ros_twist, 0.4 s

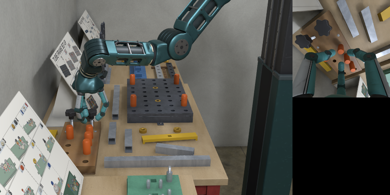R 560 156 70, 0 0 -100, -51 86 0, 37, tips 0 -27 152, 23 13 152, -24 14 152. Base. Camera 425 1305 599, -4 -93 -37, -100 4 1

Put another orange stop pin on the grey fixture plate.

twist: {linear: {x: 0.005, y: -0.001, z: -0.075}, angular: {x: 0.00, y: 0.00, z: 0.00}}
gripper: {position: 0.037}
thumb: {thumb_x: 0.000, thumb_y: 0.000, thumb_z: 0.000}
index: {index_x: 0.000, index_y: 0.000, index_z: 0.000}
middle: {middle_x: 0.000, middle_y: 0.000, middle_z: 0.000}
cmd_vel: {linear: {x: 0.000, y: 0.000}, angular: {z: 0.000}}
